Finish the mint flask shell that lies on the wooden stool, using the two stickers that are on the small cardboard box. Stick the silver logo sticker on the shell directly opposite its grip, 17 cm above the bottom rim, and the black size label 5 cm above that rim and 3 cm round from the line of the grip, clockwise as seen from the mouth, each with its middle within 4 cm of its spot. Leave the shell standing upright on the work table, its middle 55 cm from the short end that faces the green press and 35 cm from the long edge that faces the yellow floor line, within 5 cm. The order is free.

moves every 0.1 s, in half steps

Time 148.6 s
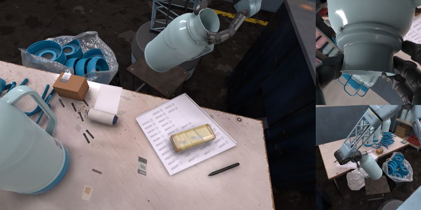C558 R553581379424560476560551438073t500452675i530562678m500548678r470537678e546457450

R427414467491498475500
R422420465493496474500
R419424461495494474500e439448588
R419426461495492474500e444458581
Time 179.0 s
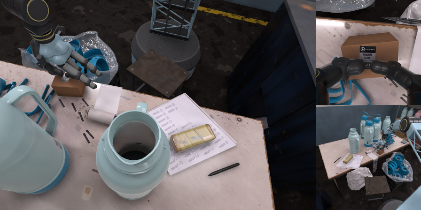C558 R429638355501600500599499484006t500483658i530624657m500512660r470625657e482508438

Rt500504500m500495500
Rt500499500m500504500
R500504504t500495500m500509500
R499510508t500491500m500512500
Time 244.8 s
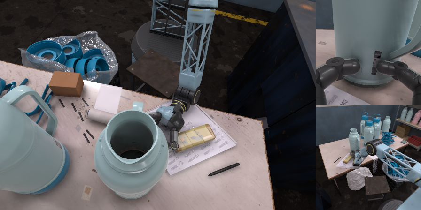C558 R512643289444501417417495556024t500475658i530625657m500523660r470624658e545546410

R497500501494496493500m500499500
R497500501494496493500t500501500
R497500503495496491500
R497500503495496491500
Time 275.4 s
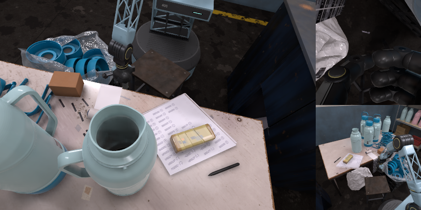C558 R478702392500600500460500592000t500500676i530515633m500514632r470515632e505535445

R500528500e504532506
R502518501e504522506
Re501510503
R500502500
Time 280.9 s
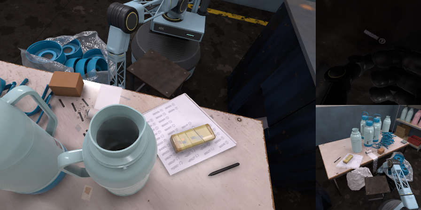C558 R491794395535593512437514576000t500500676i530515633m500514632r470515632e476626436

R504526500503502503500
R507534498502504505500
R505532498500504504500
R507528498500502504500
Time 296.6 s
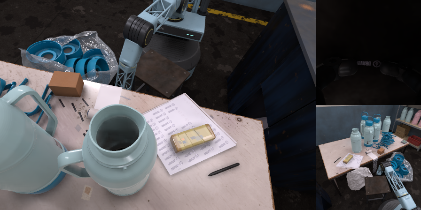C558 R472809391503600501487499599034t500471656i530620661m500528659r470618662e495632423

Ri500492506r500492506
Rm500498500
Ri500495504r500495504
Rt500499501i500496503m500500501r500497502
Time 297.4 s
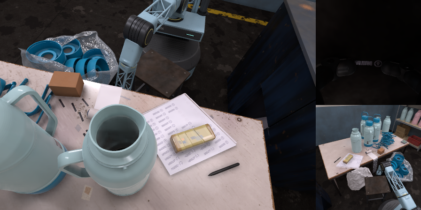C558 R472809390503600500487500599041t500467657i530622658m500531659r470622659e495632423

R501504498498500499500t500491503i500503498m500507502
R500506500t500492503
R500508500m500506503
Rt500494502
Rt500494502m500506503
hold
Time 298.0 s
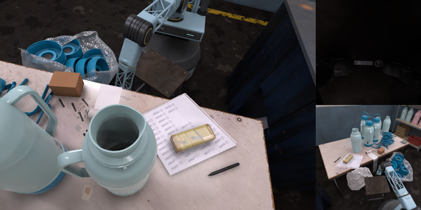C558 R472809390503600500487501599047t500463657i530625657m500533658r470625657e494632424

Rm500507504
Rt500499502m500502503
Rt500504501m500497502
Rt500505501
Rm500496501
hold
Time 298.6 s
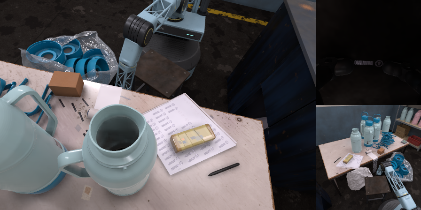C558 R472809390503600500487501599044t500465658i530625657m500533659r470625657e495632424

Rt500502500
Rt500501500m500496501
hold
hold
Rm500496501
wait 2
Rt500503500i500499501m500499500r500499501
Rt500504500i500494506m500497500r500494505
Ri500493506r500493506
Ri500493506m500496500r500492506
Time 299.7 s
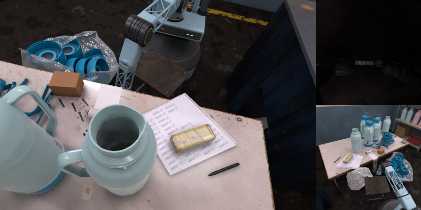C558 R472809390503600500487501599044t500465657i530622659m500532659r470621660e495632424

Ri500492506r500492506
Rr500492506
Ri500492506r500492506
hold
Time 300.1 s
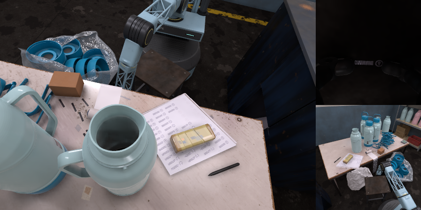C558 R472808390503600501487500599043t500465658i530619661m500532659r470617663e495632423

Ri500492506r500492506
hold
hold
R501506503
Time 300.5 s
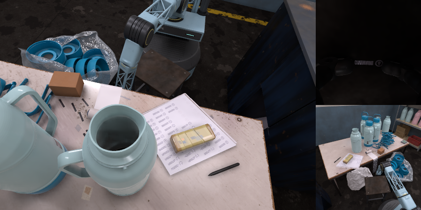C558 R472808390502600501487499599043t500465658i530618662m500532660r470617664e496632423

R501504503i500492506
R502502501
R502500501r500495504
R501498498i500494504
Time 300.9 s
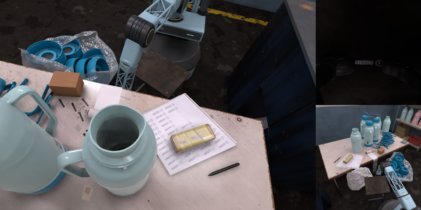C558 R472808390502600502487499599043t500466658i530616664m500532660r470614665e496631423

R501496498i500495503r500497502
R501494498r500500499
R501490498i500495503r500501499
R501488498i500497502r500498501
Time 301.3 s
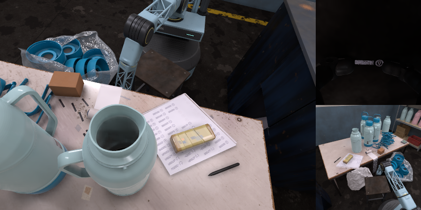C558 R472807390503600500487500599043t500466658i530612667m500532660r470613666e495630424

R500486500
hold
hold
hold
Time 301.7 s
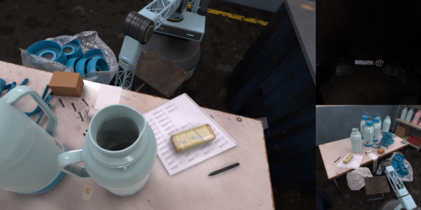C558 R472805390503600500487501599043t500466658i530610668m500532660r470611668e495628424

hold
R504494506501492498500
R508486512504484495500
R512480518506476491500e482482512
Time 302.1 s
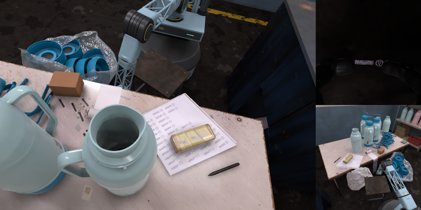C558 R474803392505600502479499598043t500466658i530610668m500532660r470611668e494627425

R515476523508472490500e479480515
R516474526508470490500e481476516
R518474524508468490500e490482509
R516474524509468488500
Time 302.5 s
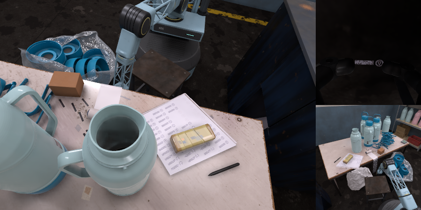C558 R477798397510599509458496590043t500466658i530610668m500532660r470611668e491622427

R516474524509468488500
R516474526507468488500
R517472522504468489500
R518470520503468488500
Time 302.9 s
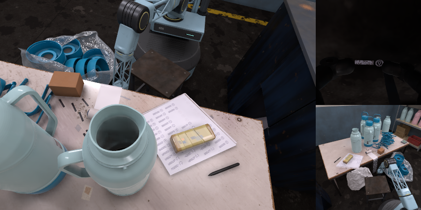C558 R481792402515598516437497578043t500466658i530610668m500532660r470611668e489618430

R517468517503468488500
R512466518501468487500
R516466515499468487500
R513466516499468487500
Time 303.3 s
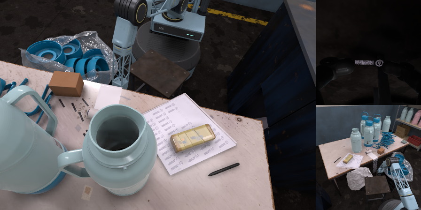C558 R484785406519596519420504560043t500466658i530610668m500532660r470611668e486612433

R516464515498468488500
R516458515499470487500
R515450510499470487500t500503500m500498500e477466530
R512436507499474487500t500501500i500515489m500500501r500514489
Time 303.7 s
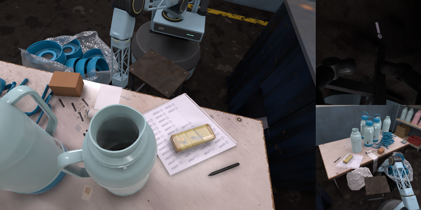C558 R487775409523595523409512541036t500469658i530610668m500529659r470611668e482605438

R513426501498482488500t500504500m500497501
R512420496498490488500t500504500m500496501e508444523
R508420490500498489500t500504500m500495500e516444519
R506422485503510493500t500504500m500495500e513450522
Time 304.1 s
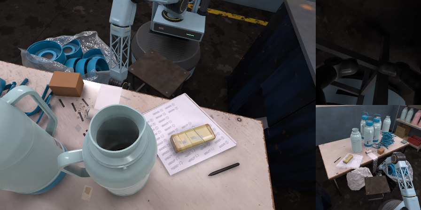C558 R490758407528593523408519536029t500472658i530625657m500525660r470624657e483593444

R503424482504520495500m500495500
R502424479501522496500t500503500m500495500
R500422478498520495500t500503500m500495500e522446521
R501424481491516494500t500504500m500495500e526442526
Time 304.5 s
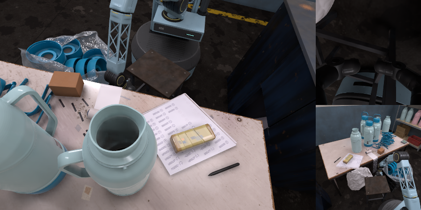C558 R490744404533593519414521547022t500475658i530625657m500520660r470624657e486582449

R501422481485510494500t500504499m500495500e523438535
R500422483479504494500t500504499m500495500e514438546
R502422484476500495500t500504499m500495500e518436548
R501422486474500496500t500504500m500495500e529436546
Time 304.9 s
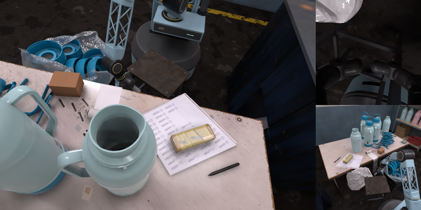C558 R491725399537593502417532547011t500479658i530625657m500513660r470624657e491568458

R503422486473498498500t500504500m500495500e539436543
R505422487474498500500t500504500m500495500e537438549
R505422487474496505500t500505500m500495500e536438551
R509420488474494507500t500505500e540440552
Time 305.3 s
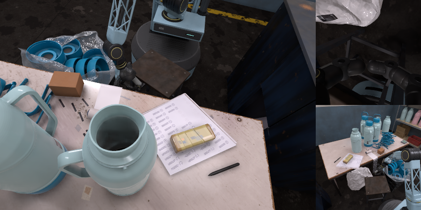C558 R492709396535592485416538538001t500484658i530625657m500508660r470624657e499555468

R513420490476490508500t500505500m500498500e541444555
R516422491477488510500t500505500e543448556
R518424492478484511500t500505500e543450556
R520424493480480513500t500501499m500498499
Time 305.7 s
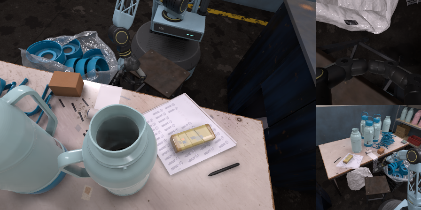C558 R495692394530591473410536522000t500488659i530625657m500508661r470624657e508543480

R518428492481478516500t500501498i500497502m500496498r500495504
R519432495483476517500t500501498i500495504r500494505
R522438494485476516500i500494505r500493505
R519444495488478515500i500492506r500494505
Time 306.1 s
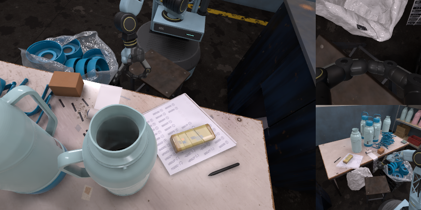C558 R498680393525591466404528505000t500487658i530620661m500507660r470619661e517536490

R517450496489480513500i500492506r500495504
R512460496489482511500r500496503
R510470497493488508500i500495503r500495504
R507484498496494505500i500497502r500496503
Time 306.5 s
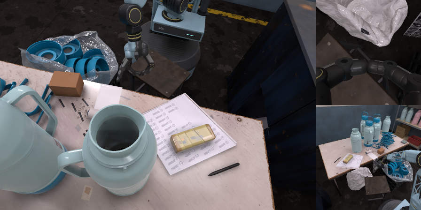C558 R502670392521590462402519490000t500487658i530612667m500507660r470613666e522532497

hold
Rr500498501
hold
Rt500501500m500497499
Rt500487511i500503498m500513510r500504498
Rt500458520i500510493m500549521r500510493
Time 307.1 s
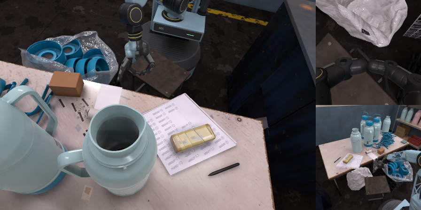C558 R502670392521590462402518490006t500483663i530612667m500512666r470613666e522531498

Rt500433518i500513490m500572518r500512491
Rt500439509i500511491m500561507r500510492
Rm500537497
Rt500478496m500516496r500503497
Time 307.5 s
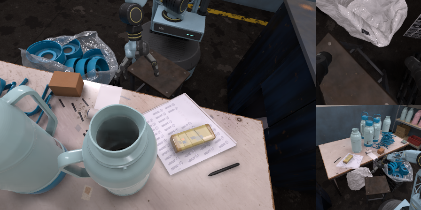C558 R502670392521590462402518490138t500419678i530624657m500580679r470624657e522531498

hold
hold
hold
Rm500501500r500503497
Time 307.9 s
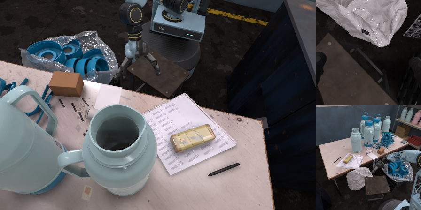C558 R502670392521590462402518490149t500413676i530625657m500585678r470620661e522531498

Rr500503497
hold
Rr500503497
Rr500503497
Rr500503497
Rr500506494
R498502499501500498500t500502500m500498500
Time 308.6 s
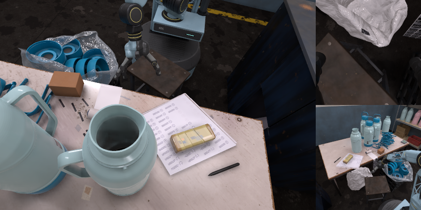C558 R502670392521590462402518490151t500412676i530625657m500586678r470618663e522531498

R493516502504506495500t500506500m500494500
R488534502508514490500t500509500m500491500
R486550503512520485500t500511500m500490500
R481558505515522484500t500510500m500489500
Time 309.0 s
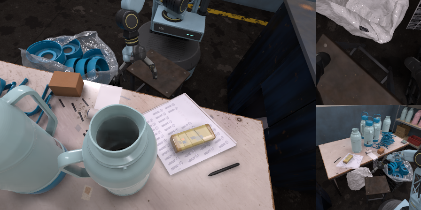C558 R499678392524591466404527502130t500422676i530625657m500575678r470619662e518534493

R480562507515522484500t500507500m500489500
R483560506516522487500t500506500m500489500
R483560506518518488500t500506500m500489500
R484560507517516490500t500507500m500488500
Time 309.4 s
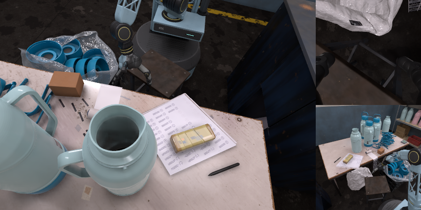C558 R496691394529592473408535519110t500429676i530625657m500562678r470619662e511541483

R484562509517514490500t500508500m500488500
R487560506516514491500t500508499m500488500
R487558506516514491500t500509500m500488498
R489552506514512493500t500509500m500488493
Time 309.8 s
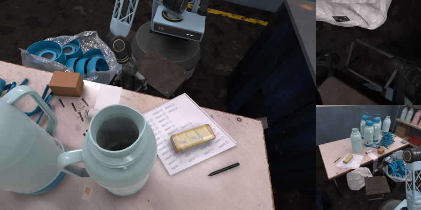C558 R493704395534592481414538533087t500438676i530625657m500548677r470619662e506549472

R490542504511508494500t500509500m500488487
R494530504509506495500t500509500m500495493
R497514501t500509500m500496493
R499504502t500510497m500497494
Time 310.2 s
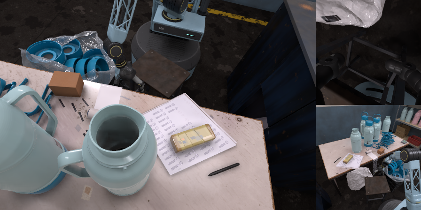C558 R492709396536592484416539538067t500447676i530625657m500538666r470619662e503554467

Rt500511492
R500500500t500512487
Rt500510489m500500499
Rt500507499i500497503m500494498r500504496
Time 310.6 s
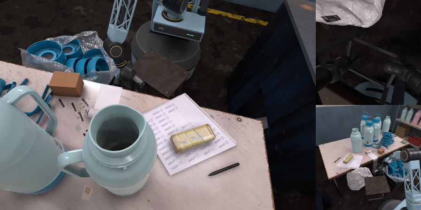C558 R492709396536592484416539538050t500462664i530625657m500535662r470619662e503553467

Rt500496503i500500501m500501500r500506495
Rt500498498m500501500e509500495
Rt500500494i500501499r500503497e517500490
Rr500503497e520500487
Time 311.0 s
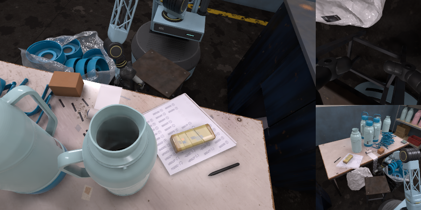C558 R492709396536592484416539538050t500462662i530623658m500535661r470622659e504553466

Re520500487
Rt500500498i500503497e520500487
R498498495497504501500t500500499i500503497
R494494487491508501500
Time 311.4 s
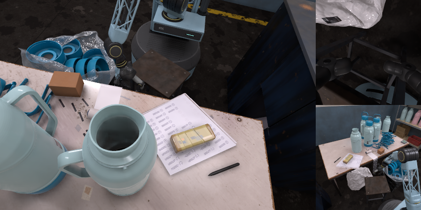C558 R491709395535592482417539539050t500462659i530622659m500535661r470624657e508553464

R489490478482510502500
R488490470475514503500
R490488466471516502500e477490530
R489488468471518502500e482492525
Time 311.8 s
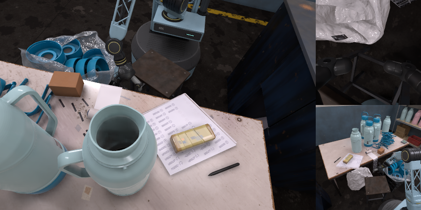C558 R489706388532588463420545540050t500462660i530622659m500535661r470624657e504552469

R489488468473516502500e486494520
R488490471475516503500e488496515
R491492475480514503500e493498508
R494492483484510502500e496498505
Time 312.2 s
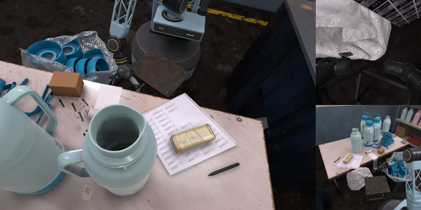C558 R487705383526582449423550540050t500462660i530622659m500535661r470624657e502551472

R496496488488506502500e497500503
R497498497
hold
hold
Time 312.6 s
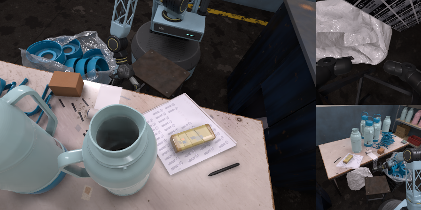C558 R486704381524579444424551540050t500462660i530622659m500535661r470624657e501551472

hold
Ri500498502r500489509
Ri500489508
Ri500492507r500489508
Ri500489508r500489508
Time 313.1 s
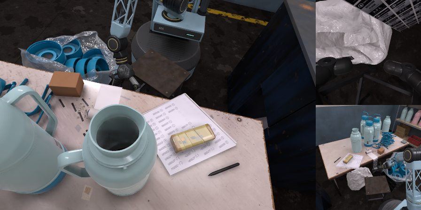C558 R486704381524579444424551540050t500462660i530612667m500535661r470615665e501551472

Ri500489507r500488507
Ri500489507r500488507
Ri500490506r500488507
Ri500494503r500488506
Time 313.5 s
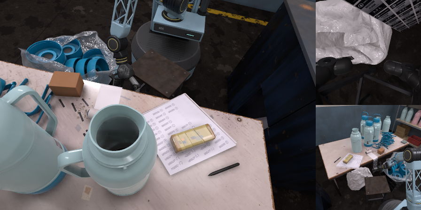C558 R486704381524579444424551540050t500462660i530599676m500535661r470601673e501551472

Ri500495503r500488506
Ri500495502r500488505
Ri500495502r500487505
Ri500501500r500487504
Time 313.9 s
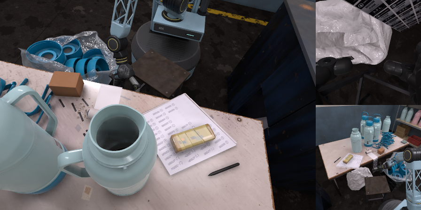C558 R486704381524579444424551540050t500462660i530589681m500535661r470587680e501551472

R500500500502500501500i500505498r500487504
R494502509507500503500i500505498r500489503
R491506518515502506500i500504498r500491502
R488510530525502508500i500501499r500494501
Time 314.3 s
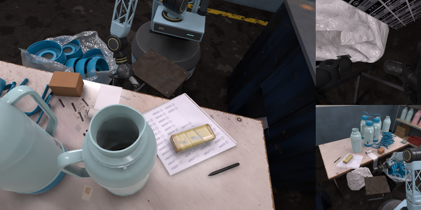C558 R485705383522583448423547543050t500461662i530592679m500535661r470573684e504550472

R486516535530504510500t500501498i500501499r500495500
R483522532532508511500i500504498r500496500
R485526526532516511500i500505498r500496500
R487530516529524509500r500495500
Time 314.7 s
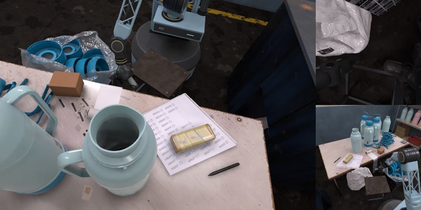C558 R482709390514593466424532556049t500462660i530590680m500535661r470567684e516550464

R490534509525528508500i500504498r500495500
R491536505522532504500i500501500r500495500
R494536504520532504500i500498501r500495500
R492536503519532506500r500496500
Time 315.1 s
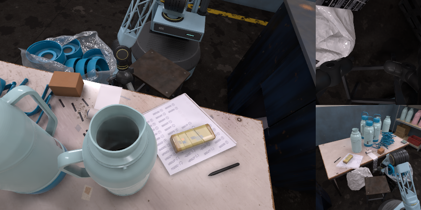C558 R479716392505598479438520576049t500463660i530593679m500535661r470562684e527556453

R492538503521532506500i500501500r500496499
R492540503519532507500i500502499r500496499
R492544503516534508500i500502499r500497499
R492546503513534511500i500502499r500496499
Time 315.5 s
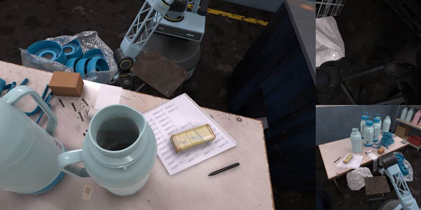C558 R478725393498600492457506590049t500463660i530592679m500535661r470557683e539566441

R491550505512532513500r500496499
R490550504512532513500r500495499
R491556505512532513500r500495499
R491566507511524511500r500496499
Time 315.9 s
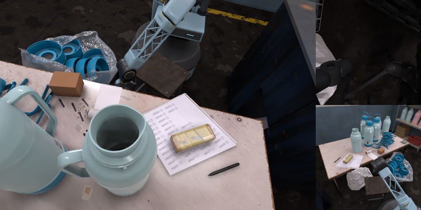C558 R476736394489599502480495598049t500463660i530592679m500535661r470551682e550580430

R490578509509514510500r500496499
R489586511506502507500r500496499
R494586510506490502500r500496499
R491582512505478498500r500496499
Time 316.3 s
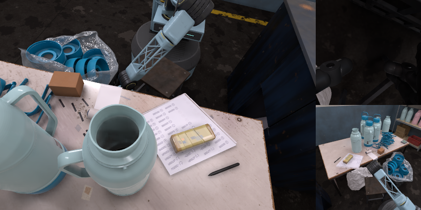C558 R474751396485599508485489598049t500463660i530592679m500535661r470547681e550596421

R493578508505470493500r500496499
R493570506506466491500r500497498
R496566505504466491500r500497498
R497570501503468488500r500497498
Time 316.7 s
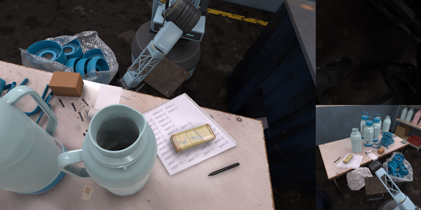C558 R472769398488599510461486591049t500463660i530592679m500535661r470542679e539604418

R498576499499476487500
R505580493495490485500r500499500
R510574487491508484500
R508554484492524488500
